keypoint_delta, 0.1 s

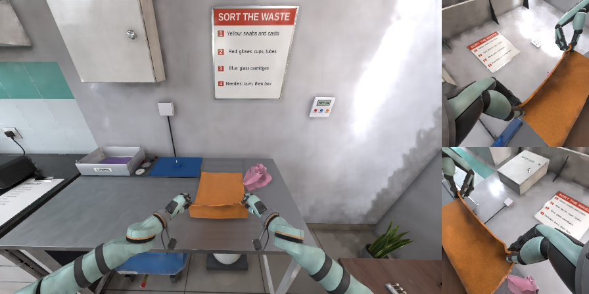R 94 489 400, -32 71 63, -32 -70 63, 0, tips 11 32 106, 18 42 106, 5 43 107. L -125 490 402, 34 71 62, -34 71 -62, 0, tips 11 -31 105, 16 -40 105, 2 -43 107. Base. Head 1 27. Camera 595, 0 50 87, 100 0 0

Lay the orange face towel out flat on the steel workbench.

R500517483500503495499503495t503524491i499486494m499491495 L500518484499503495500504495t503478491i500512495m501509495 B500500500 E501500
